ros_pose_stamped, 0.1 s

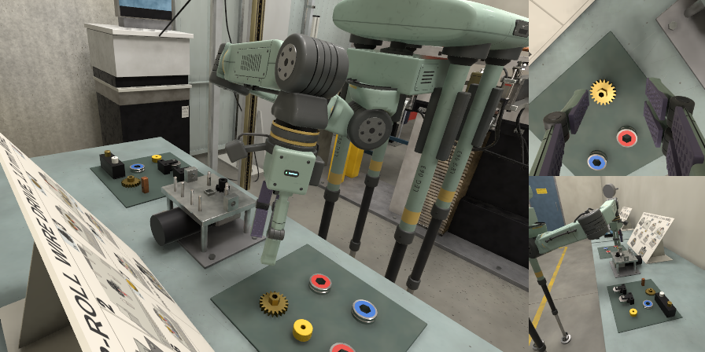R 688 177 103, 16 1 -99, -58 -81 -10, 59. Base. Camera 958 459 390, -60 -68 -43, -77 63 9
pose: {position: {x: 0.6881, y: 0.1768, z: 0.1030}, orientation: {x: -0.948, y: 0.307, z: -0.075, w: 0.028}}
gripper: {position: 0.0590}
base: {forward: 0.0000, left: 0.0000, turn_left: 0.000}

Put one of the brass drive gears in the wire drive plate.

pose: {position: {x: 0.6923, y: 0.1997, z: 0.0799}, orientation: {x: -0.935, y: 0.354, z: -0.026, w: 0.008}}
base: {forward: -0.0001, left: 0.0001, turn_left: 0.000}
